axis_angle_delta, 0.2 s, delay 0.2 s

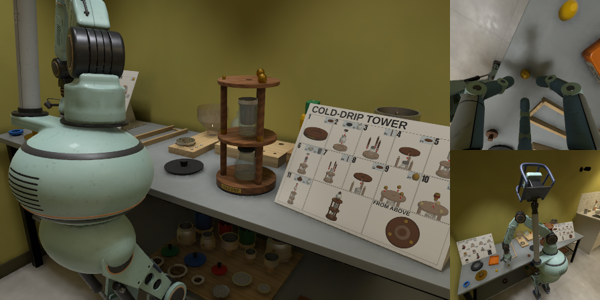R 171 426 78, 0 0 -100, 100 -1 0, 43, tips 0 -30 146, 26 15 147, -26 14 146. Base. Camera -593 -742 473, 79 51 -34, 54 -84 0

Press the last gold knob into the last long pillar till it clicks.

position: -0.1 0.0 -1.7; rotation: 0.96 -0.27 0.11 0.2; thumb: 0.0 0.0 0.0; index: 0.0 0.0 -0.1; middle: 0.0 0.0 0.0
base: 0.0 0.0 0.0
